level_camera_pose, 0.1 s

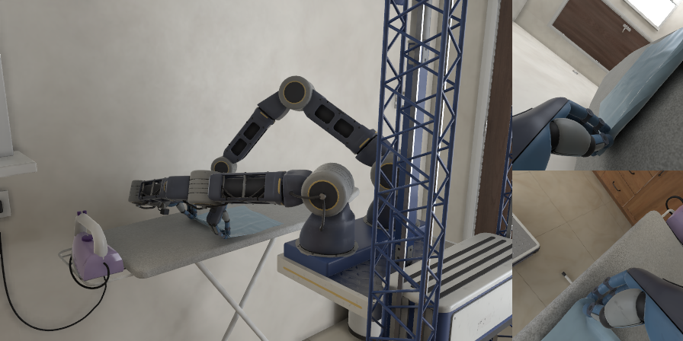R -97 594 1482, 37 88 29, -69 47 -55, 0, tips 14 38 103, 18 51 104, 3 42 106, -11 42 102. L -232 593 1651, 37 88 30, -69 47 -55, 0, tips 14 -36 105, 18 -48 105, 3 -42 106, -10 -39 103. Camera 1498, 0 25 97, 100 0 0
R476649621537588529431547445000t500500500i500500500m500500500r500500500 L442648663537588530431547445000t500500500i500500500m500500500r500500500

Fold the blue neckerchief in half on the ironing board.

R475649620537588529431547445004t499492500i500503501m500509499r500510500 L442649663536588529431547445002t499506500i499496500m500492500r499489501
